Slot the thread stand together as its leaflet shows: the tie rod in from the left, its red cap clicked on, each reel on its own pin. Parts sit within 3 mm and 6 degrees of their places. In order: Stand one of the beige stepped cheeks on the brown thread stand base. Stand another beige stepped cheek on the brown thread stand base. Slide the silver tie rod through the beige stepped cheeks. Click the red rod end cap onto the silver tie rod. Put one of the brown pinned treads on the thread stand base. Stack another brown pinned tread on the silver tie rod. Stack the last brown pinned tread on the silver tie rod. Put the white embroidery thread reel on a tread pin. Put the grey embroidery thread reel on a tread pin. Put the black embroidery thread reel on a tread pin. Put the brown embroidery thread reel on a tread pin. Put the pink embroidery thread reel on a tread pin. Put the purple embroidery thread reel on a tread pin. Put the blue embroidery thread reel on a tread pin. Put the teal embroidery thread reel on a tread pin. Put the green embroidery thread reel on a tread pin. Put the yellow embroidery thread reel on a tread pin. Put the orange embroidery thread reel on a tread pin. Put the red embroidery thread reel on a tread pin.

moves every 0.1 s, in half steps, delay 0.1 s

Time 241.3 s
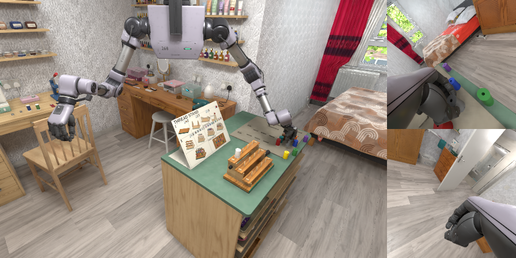C530 R371614426500600500482500402004t515537625i521556625m505555625r488557622l470557609e386592526 L659674522501600500415500447021t515472624i522435625m505435625r489460560l473463555e593579558

L500460500r500499498l500499498
L498478500t501495499l500499499
Lt501497499i500503499r500498500l500499500
L500500500m500501499r500499501l500499501
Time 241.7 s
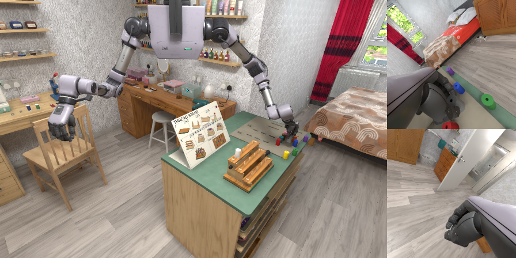C530 R371614426500600500482500402004t515537625i521556625m505555625r488557622l470557609e386592526 L659667522500600500415500447021t515472624i522435625m505435625r488459558l473462553e599570563

hold
Lr500500501l500500501
Lt500493499i500504499m500501500
L489496493500502500500t500492499i500505499m500502500r500500499l500500499
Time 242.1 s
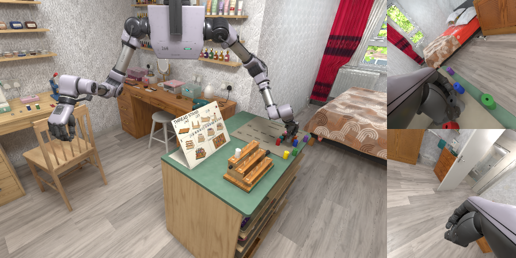C530 R371614426500600500482500402004t515537625i521556625m505555625r488557622l470557609e386592526 L659667522500600500415500447022t515472624i522435625m505436624r488458559l473461554e599570563

L472492478502506500500r500499498l500499498
L449486463502510500500t501494498
L428482449502514502500t501496499i500504499
L418476441504516502500t501497499i500503499m500501499r500501501l500500501
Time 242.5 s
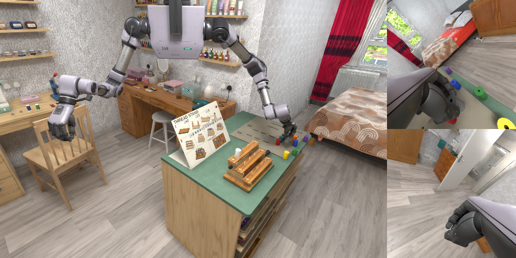C530 R371614426500600500482500402004t515537625i521556625m505555625r488557622l470557609e386592526 L651665516500600501412501452021t515472624i522435625m505435625r488457557l472460552e599570564

L412472438502518500500r500501502
L412470440502518500500t501496499m500501500
L414472444502516502500t501493499i500504499m500502500
L414470442500516502500t501491498i500505499r500500499l500500499
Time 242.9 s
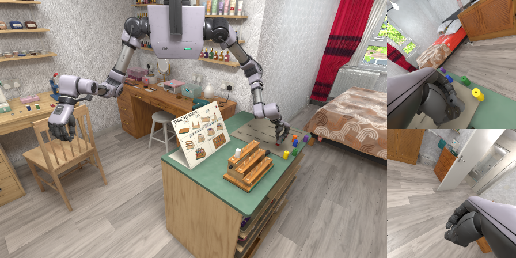C530 R371614426500600500482500402004t515537625i521556625m505555625r488557622l470557609e386592526 L632659504501600503407502464022t515472624i522435625m505436625r488458559l472460553e594574566

L412466442500518500500m500503499r500499498
L412466446500518500500t500493498
L410466446498516502500t500495499m500502499
L412466444498516502500t500496499i500504499
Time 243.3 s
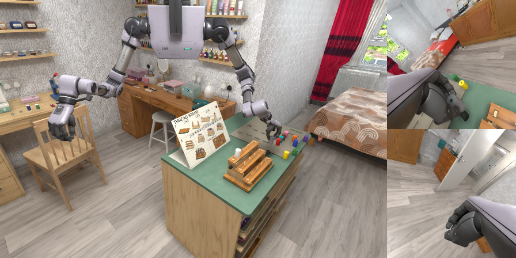C530 R371614426500600500482500402004t515537625i521556625m505555625r488557622l470557609e386592526 L613651491501600503403502476021t515471624i522435625m505436625r488458557l472460552e584584565

L412466446498518502500r500501501l500500501
L410468446498518502500m500501500
L408468448498516500500r500501502l500501501
L410470448498516500500l500501501
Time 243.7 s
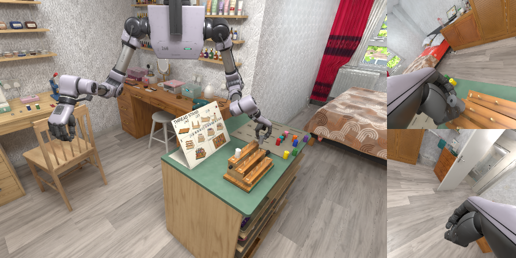C530 R371614426500600500482500402004t515537625i521556625m505555625r488557622l470557609e386592526 L594643480500600502401500489022t515472624i522435625m505436625r488458558l472461553e567595560

L408474450498518502500
L413480456498518502500
L423484463500518500500
L444500476500514500500
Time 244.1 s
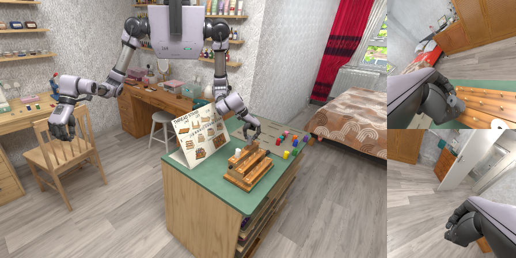C530 R371614426500600500482500402004t515537625i521556625m505555625r488557622l470557609e386592526 L574638470500600500400500502022t515472624i522435625m505436625r488459559l473461554e543602551

L471520488500508500500t501496499r500500501l500500501
L492526497
hold
L500504500
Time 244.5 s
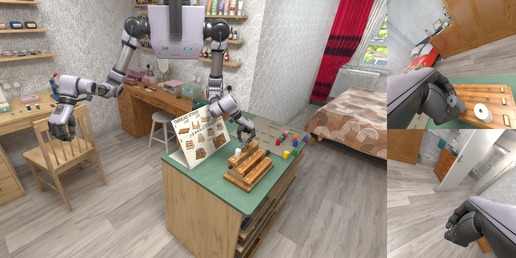C530 R371614426500600500482500402004t515537625i521556625m505555625r488557622l470557609e386592526 L569641467500600501400500507022t515472624i522435625m505436625r488459560l473461555e533603549

hold
hold
L500508502502500500500
L500516502504500498500
L500518500
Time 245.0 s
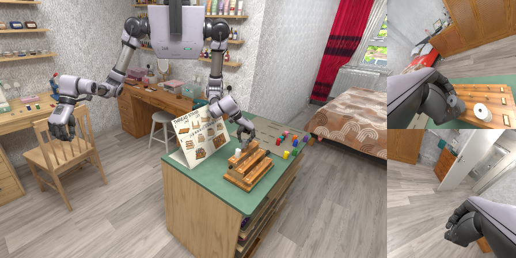C530 R371614426500600500482500402004t515537625i521556625m505555625r488557622l470557609e386592526 L569642467500600501400500507022t515472624i522435625m505436625r488459560l473461555e533603549

L500516500
L500510500
hold
hold
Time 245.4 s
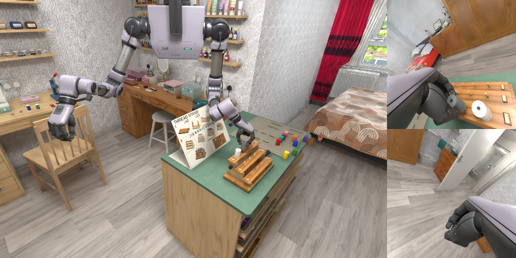C530 R371614426500600500482500402004t515537625i521556625m505555625r488557622l470557609e386592526 L569645468501600502400501507022t515472624i522435625m505436625r488459560l473461555e533603549

L500500500
L500502500
L500512500
L500520500
L500524500
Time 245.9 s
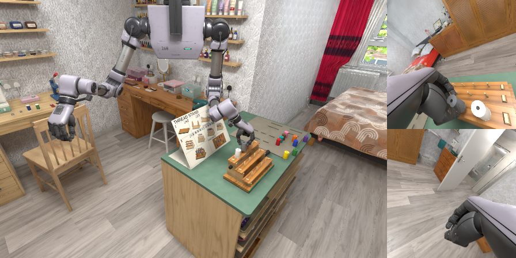C530 R371614426500600500482500402004t515537625i521556625m505555625r488557622l470557609e386592526 L569646468501600502400501507022t515472624i522435625m505436625r488459560l473461555e533603549

L500522500
L500514500
Lt500497500i500502500
Lt500499500i500501500m500501500
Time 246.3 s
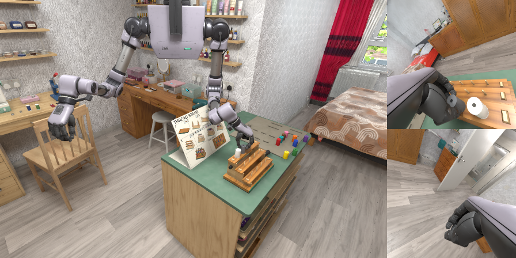C530 R371614426500600500482500402004t515537625i521556625m505555625r488557622l470557609e386592526 L569651467501600502400501507022t515472624i522435625m505436625r488459560l473461555e533603550

Lt500501500i500499500m500499500
hold
Lt500501500i500499500m500498500
Lt500501500i500499500
